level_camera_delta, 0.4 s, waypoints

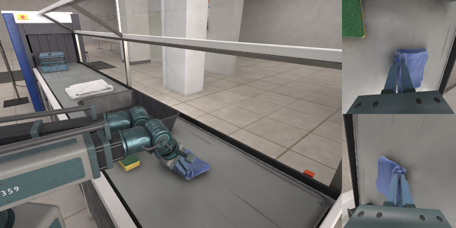R 43 481 549, 36 86 37, -59 51 -62, 7. L -33 491 626, 31 90 30, 63 -43 65, 10. Camera 529, 0 42 91, 100 1 0

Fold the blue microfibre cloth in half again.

R529468530519500482499 L528460529525499476498
